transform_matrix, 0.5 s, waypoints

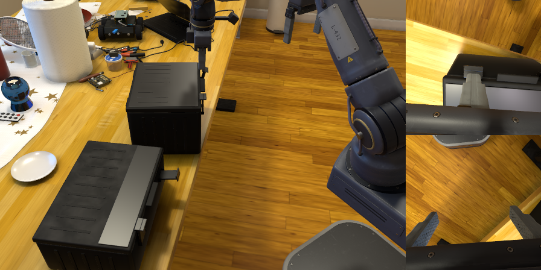R 441 60 291, 0 0 -100, 0 100 0, 110. L 602 296 187, 1 0 -100, -84 54 0, 0. Camera -200 841 728, 63 -43 -64, -56 -83 1
right matrix: -1.000 0.000 -0.002 0.441 0.000 1.000 -0.001 0.060 0.002 -0.001 -1.000 0.291; gripper: 0.110
left matrix: -0.542 -0.840 0.007 0.602 -0.840 0.542 0.003 0.296 -0.006 -0.004 -1.000 0.187; gripper: 0.000

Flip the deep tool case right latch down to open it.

right matrix: -1.000 0.000 -0.001 0.441 0.000 1.000 -0.001 0.060 0.001 -0.001 -1.000 0.291
left matrix: -0.541 -0.841 0.004 0.580 -0.841 0.541 0.003 0.263 -0.004 -0.002 -1.000 0.170
